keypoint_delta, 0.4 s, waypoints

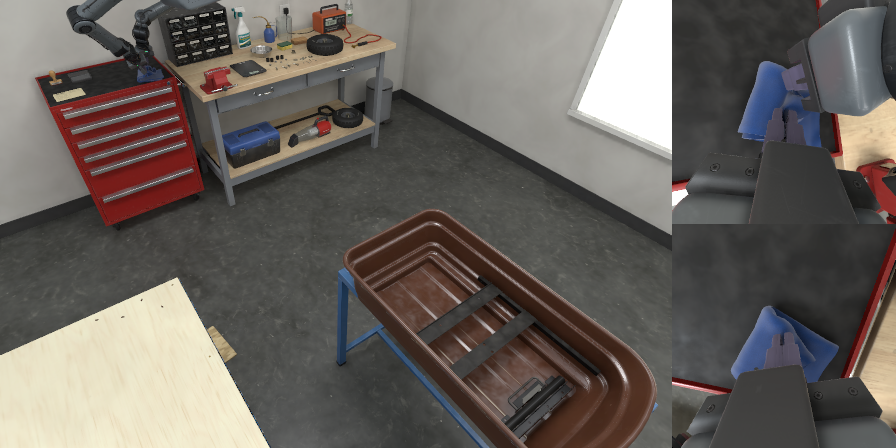R -1122 1032 2499, -24 96 15, 54 0 84, 3. L -1106 1021 2430, -8 72 69, 90 -25 36, 7. Base. Camera 2049, 0 68 74, 100 0 0

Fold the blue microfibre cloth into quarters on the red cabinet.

R498487501502500504496500497 L503494501490503496497499500 B500500500
